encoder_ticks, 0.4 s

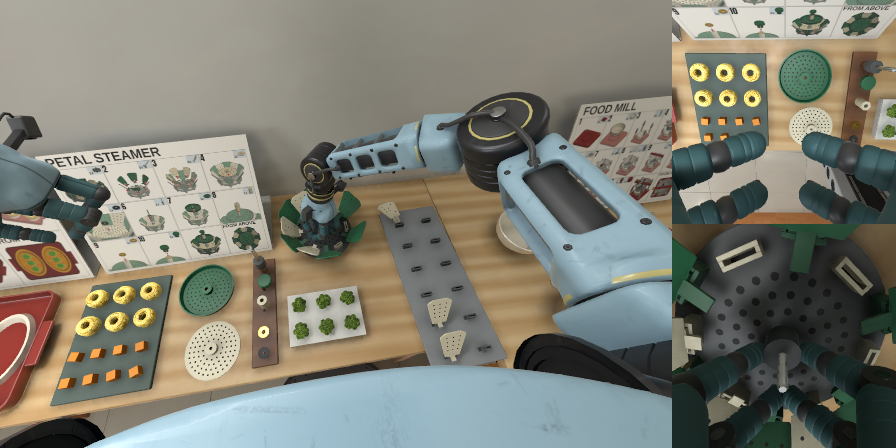R joints 89 9 -122 71 -71 57 13, 480 -17 47, -10 10 -99, -74 -67 1, 20, tips 18 -19 131, 19 17 131, -19 5 131, -19 -6 131. L joints 101 82 -81 124 -77 106 -46, 368 323 322, 0 0 -100, 0 -100 0, 20, tips 19 18 109, 19 -18 109, -19 -18 109, -19 18 109. Torso joints 770. Base. Head -9 57. Camera 123 -9 637, 53 -8 -84, -15 -99 0
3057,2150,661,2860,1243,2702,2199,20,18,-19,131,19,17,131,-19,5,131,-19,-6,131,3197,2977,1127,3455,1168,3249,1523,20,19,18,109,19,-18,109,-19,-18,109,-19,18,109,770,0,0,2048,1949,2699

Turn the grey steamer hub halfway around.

3078,2147,630,2879,1255,2648,2442,6,18,-10,127,19,2,125,-19,-11,122,-19,11,123,3195,2979,1126,3458,1165,3246,1523,20,19,18,109,19,-18,109,-19,-18,109,-19,18,110,772,0,0,2048,1950,2699
